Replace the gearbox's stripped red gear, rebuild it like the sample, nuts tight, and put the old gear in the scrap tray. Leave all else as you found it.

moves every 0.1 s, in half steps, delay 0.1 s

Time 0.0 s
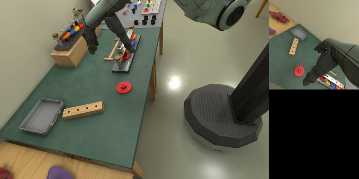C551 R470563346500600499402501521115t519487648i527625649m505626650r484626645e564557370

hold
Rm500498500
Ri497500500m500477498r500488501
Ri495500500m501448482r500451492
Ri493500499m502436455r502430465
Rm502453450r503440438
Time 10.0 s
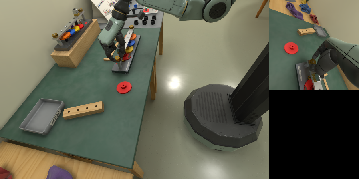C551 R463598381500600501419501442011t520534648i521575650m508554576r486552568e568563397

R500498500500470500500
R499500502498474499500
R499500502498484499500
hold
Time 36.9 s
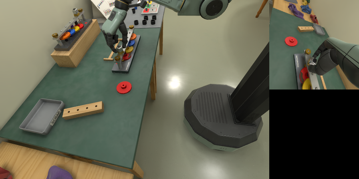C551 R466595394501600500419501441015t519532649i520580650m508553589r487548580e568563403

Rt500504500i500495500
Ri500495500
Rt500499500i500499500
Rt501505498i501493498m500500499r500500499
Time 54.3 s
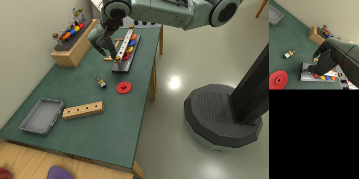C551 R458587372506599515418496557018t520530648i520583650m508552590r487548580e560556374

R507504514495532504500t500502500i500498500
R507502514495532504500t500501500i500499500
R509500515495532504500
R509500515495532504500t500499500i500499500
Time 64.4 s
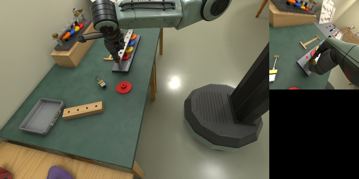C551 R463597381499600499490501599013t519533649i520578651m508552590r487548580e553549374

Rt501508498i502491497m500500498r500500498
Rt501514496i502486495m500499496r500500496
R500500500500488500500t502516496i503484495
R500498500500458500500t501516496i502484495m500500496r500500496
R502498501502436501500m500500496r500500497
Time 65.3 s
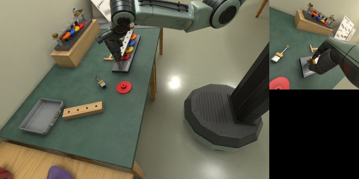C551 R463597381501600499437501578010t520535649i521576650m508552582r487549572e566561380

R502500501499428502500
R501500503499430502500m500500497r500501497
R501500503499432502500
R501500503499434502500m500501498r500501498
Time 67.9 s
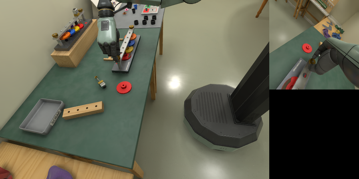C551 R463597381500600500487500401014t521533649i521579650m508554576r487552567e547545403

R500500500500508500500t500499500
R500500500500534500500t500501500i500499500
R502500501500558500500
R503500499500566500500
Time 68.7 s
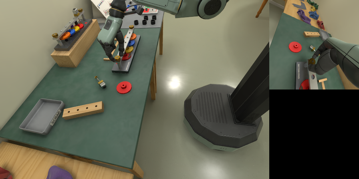C551 R463597381501600500425500434015t521533649i520579651m508554576r487552567e564561399

R500500500500570500500
R500500500502570501500
R500500500502568501500
R501502498502566501500
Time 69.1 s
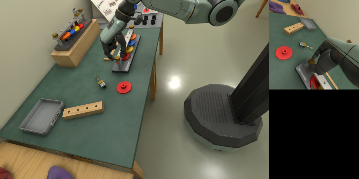C551 R463597382500600499401500483015t521533649i521579650m508554576r487552567e573566394

R501502498503566499500
R498502499501568498500
R498502499501568498500
R500502500503568499500i500501500m500500502r500499502
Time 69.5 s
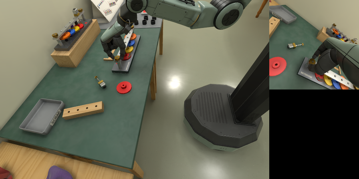C551 R463597381500600498406501535015t521533649i521579650m508554576r487552567e574567388

R498502499503572499500
R498500499501576498500r500499502
R498500499502576497500m500499501
R498500499502576497500
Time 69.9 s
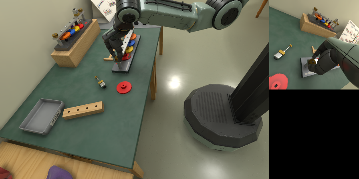C551 R463598381499600498439501579015t521533649i521580650m508554578r487551569e568563381

R500498500501576498500
R503498499501568498500t500501499
R502496501501540496500
R500496500501514496500
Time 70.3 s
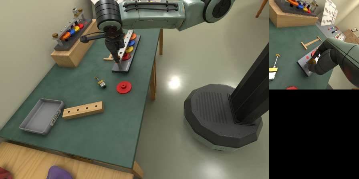C551 R463598381498600499487501599014t521533648i521580650m508553578r487551569e555551375

hold
hold
R500500500500498500500
Rt498499501i500496500m499499511r500498510
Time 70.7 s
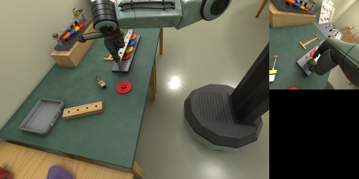C551 R463597381499600499490501600014t521533648i521580650m508553578r487551569e553549374

Rt499502501i501493500
hold
Rt500505500i500498499m500501503
R500500500500494500500t500503499i500494498
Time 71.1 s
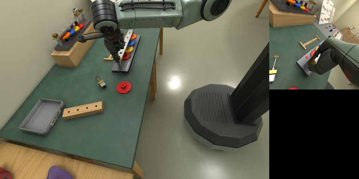C551 R463597381499600499490501599012t520533649i521576651m508552589r487549579e553549374

R500500500500466500500t500509498i501488497m500500498r500500498
R500500500500438500500t501514496i503483495m500500496r500500496
R503498499500426500500t501515496i503482495
R503500499499424502500t501516496m500500496r500500496
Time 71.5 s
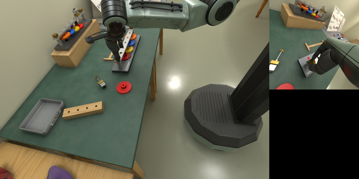C551 R463597381500600499458501591010t520535649i521575650m508553587r487549577e559555377

R501500498499424502500m500500496r500500497
R501500498500424500500m500500496r500500497
R503500499499426502500m500500496r500501497
R502500501499430502500
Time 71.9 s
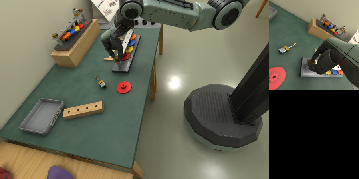C551 R463597381501600500415501553010t520535649i521575651m508553582r487549573e570564383

R502502501499432502500m500500496r500501497
R502502501499432502500
R502502501498432499500m500501497r500501497
R502502501498432499500
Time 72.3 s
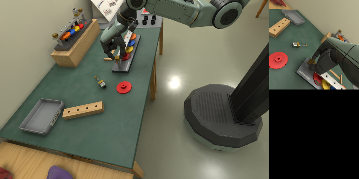C551 R463597381500600500400500503010t520535649i521575651m508553578r487550569e575567390

R502502501498432499500
R501502503498432499500
R501502503498430499500
R501502503498428499500
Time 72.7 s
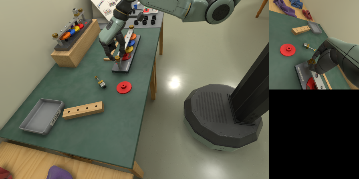C551 R463597381500600501412501452010t520535649i521575651m508554577r487551568e570565396

R501502503498426499500
R501500503498426499500
R501500503498430499500
R499502504499432497500
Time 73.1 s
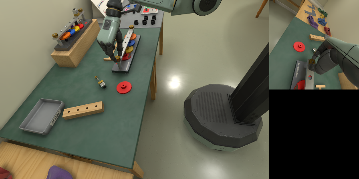C551 R463597381500600501452500412010t520535649i521575651m508554577r487551568e559557401

R499502504499436497500
R501500503498458499500
hold
hold
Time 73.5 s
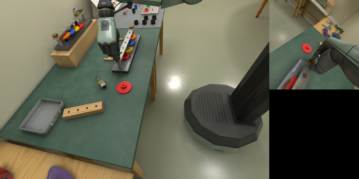C551 R463597381500600500488500401010t520535649i521575651m508554577r487551568e547546403

R501502503501500498500
hold
Rt500512497i502485496m500500499r500501500
Rt500504499i501494499
Rt500499500i500501500m500500501r500499500
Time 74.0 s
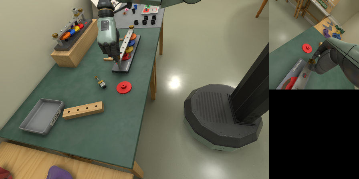C551 R463597381500600500488500401010t520535649i521576651m508554576r487551568e547545403

Rm500500501r500499500
R499502502t500499500
Rt500499500i500500499
Rt500497500i500501499
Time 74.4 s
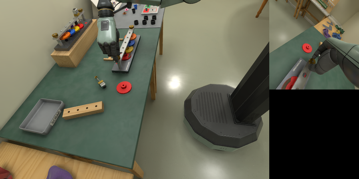C551 R462597381500600500488500401013t520534649i521578651m508554577r487550568e547545403

Rt500494500i499506499m500500502r500499503
Rt500496500m500498505r500499506
Rt499499500i499503500m500499504r500500508
R500500500500504500500i500499500m500499509r500499507
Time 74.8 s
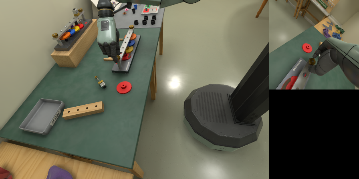C551 R462597381500600500488500401020t520529649i520584650m508552580r487549572e547545403

R500500500500528500500m500498505r500499506
R500500500500554500500m500499505
R503498499500566500500m500500503
R501498498500570500500m500501502
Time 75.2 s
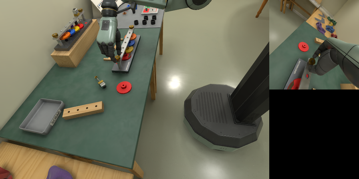C551 R462597381501600500461501408017t519530649i520583650m508551587r487548579e553551402

R501500498500572500500m500501502
R501502498500572500500m500501502
R501502498502572501500
R500500500502570501500
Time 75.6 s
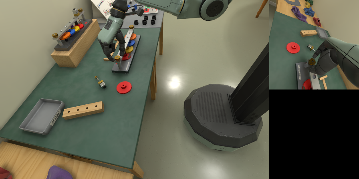C551 R463597381501600499418501443018t519530649i520582650m508552589r487548579e566562399

R501500498502568501500
R501500498502568501500
R500502500502568501500
R500502500502568501500
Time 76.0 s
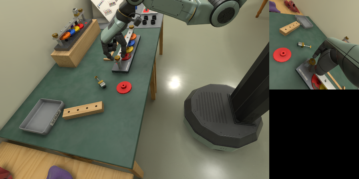C551 R463597381501600499400500493018t519530649i520582650m508552590r487548579e574567393

R500500500502548501500
hold
hold
R500502500501530498500t500501500i500499500
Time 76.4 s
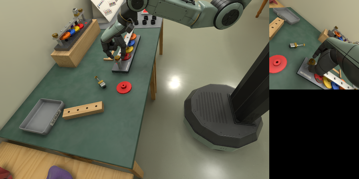C551 R463597381499600499402500521018t519530649i520582650m508552590r487548579e575568389

R500502500501560498500t500502500i500497500
R499500497501570498500t501507499i501493499m500500498r500500499
R499500497501574498500t500502500i500498500m500501500r500500501
R500500500501574498500t500499500i500501500
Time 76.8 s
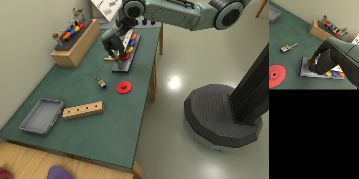C551 R464597381500600498420501560012t520534648i521578650m508552589r487548579e572565384

R499500502501576498500i499502500m500500501r500500501
R499500502501578498500
R498498499501578498500
R499498497501570498500
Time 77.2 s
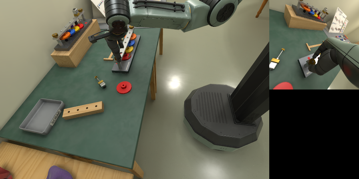C551 R464598381499600498467501594015t520532649i520580650m508552590r487548580e561557378

R500498500501560498500
R500498500501556498500
R500498500501550498500
R500500500501528498500
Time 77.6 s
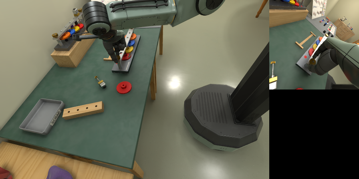C551 R463597381499600499514501599015t520532649i520580650m508552590r487548580e548543373

R500502500
hold
R500500500t500501500
Rt500504500i500497500
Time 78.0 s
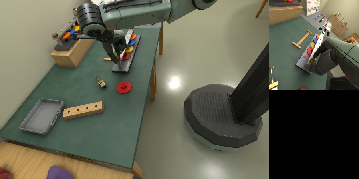C551 R463598380499600500521500598015t520532649i520580650m508552590r487548580e544538372

Rt500505500i501496500
Rt500505500i501496500
Rt500501500i500499500
Rt501506498i501494498m500500498r500500498
Rt501511497i501488497m500499496r500500496
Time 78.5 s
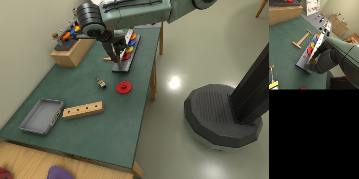C551 R463598380499600500521500598011t520535649i521578650m508552590r487548580e544538372

Rt501515496i502486496
Rt501514496m500500496r500500496
R500500500499482502500t501515496i502486496m500500496r500500497
R500500500499458502500m500500496r500500497
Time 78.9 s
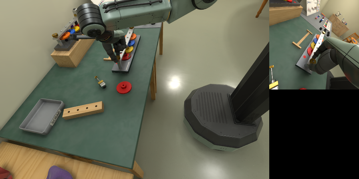C551 R463598380499600500519500598009t520536648i521577650m508552585r487548575e544538372

R500498500500446500500m500500496r500500497
R500500500500442500500
R500500500500436500500m500500496r500501497
R500500500500426500500
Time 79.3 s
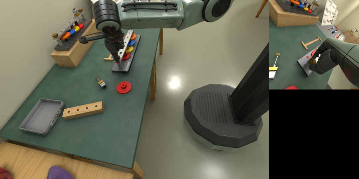C551 R463598381500600499477501597009t519536648i521577650m509552580r487549572e554550375

R500500500499422502500t502514496m500501497r500501497
R502500501501424503500
R500500500501426503500m500502498r500501498
R500500500499426502500
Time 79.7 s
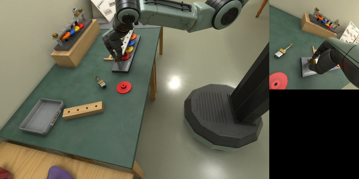C551 R463598381500600500427500568009t520536648i521577650m509553577r487550568e568562381

R500502500500428500500r499502499
R500502500500430500500
R500500500497432501500
R500502500497432501500
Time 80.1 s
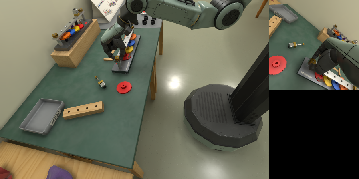C551 R463598381500600500402500519010t521536648i521576650m509554576r486552567e574567388

R498502499498432499500
R498500499498434499500
R498502499498432499500
R500502500498430499500
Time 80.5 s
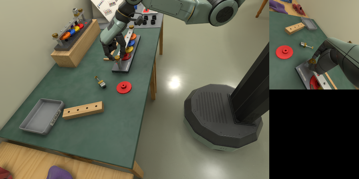C551 R463598381500600500405500468010t521536648i521576650m509554576r486552567e573567394

R500502500498430499500
R500502500498430499500
R500502500499428497500
R498502499499426497500
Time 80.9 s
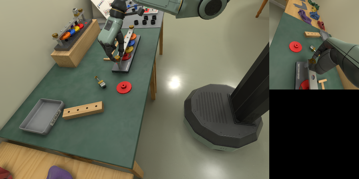C551 R463598381499600501436500423010t521536648i521576650m509554576r486552567e564561399

R500502500499430497500
R500502500499434497500t499515496
R500500500499436497500
R500500500499454497500
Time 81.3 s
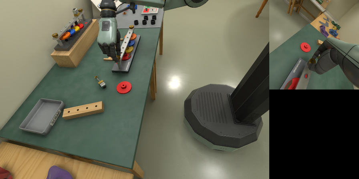C551 R462598381499600501484500401010t522536648i521576650m509554576r486552567e550549402

R500500500499480497500
hold
hold
Rt498514496
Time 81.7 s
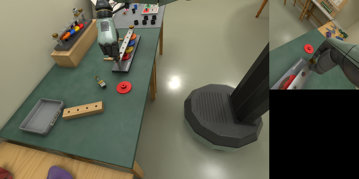C551 R463598381500600500498500400010t521536648i521576650m509554576r486552567e544542403

Rt499507498i501494498
Rt501500500i500501500
Rt501499500
hold
R500502500500516500500t500499500i500501500
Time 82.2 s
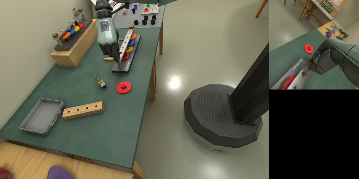C551 R463598381500600500498500400012t521535649i521578650m509554576r486552567e544541403

R500502500500542500500t500499500
R503502499500558500500
R503500499500562500500
R501500498500568500500
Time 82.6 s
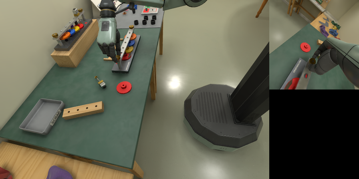C551 R462598381500600500471500404015t521533649i521579650m509554576r486552567e552550402

R500502500500574500500
R500502500500576500500m500500501r500500501
R501500498500572500500
R501500498502570501500
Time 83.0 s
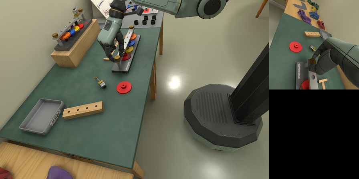C551 R463598381501600499425501434015t521533649i521579650m509554576r486552567e565561399

R500502500502568501500
R500502500502568501500r500499500
R500502500502568501500t499499500m500499505r500498504
R500500500502566501500i500501500m500498508r501497507
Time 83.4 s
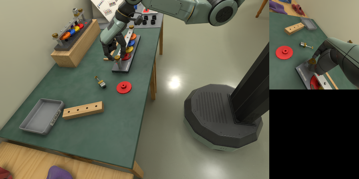C551 R463598381501600499402500482015t521533649i521579650m509554576r486552568e574567393

R501500498501566498500m500499506
R499500497501566498500t499500500
R498502499503566499500m499500503r500500503
R500502500503570499500m499499504r500500504
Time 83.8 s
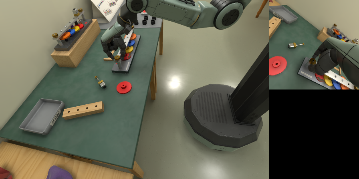C551 R463598381500600498406500533015t521532649i521580650m509552583r487549575e574567388

R499500497501572498500
R499500497502574497500m500500503r500500502
R500502500502576497500r500500501
R500500500502578497500m500501502
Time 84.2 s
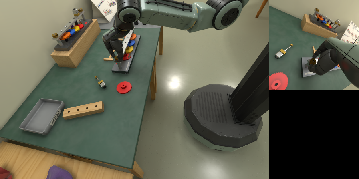C551 R463598381499600498437501578015t520532649i521580650m508551587r487549579e567562381

R501500498502576497500
R501498498501568498500
R500498500501560498500
R500500500499558497500i499500500
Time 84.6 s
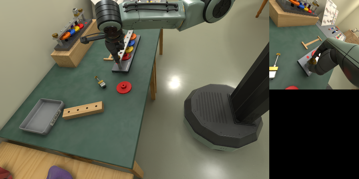C551 R463598380498600499489501599015t520532649i521580650m508552589r487549579e554550374

R500498500499546497500
R499496502501522498500
hold
hold
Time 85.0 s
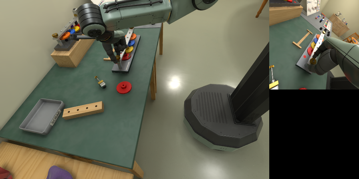C551 R463598380499600500521500598015t520532649i520580650m508552589r487549579e544538372

Rt499501500i500499500
R500500500t499505500i500496500
hold
Rt500505500i500495500
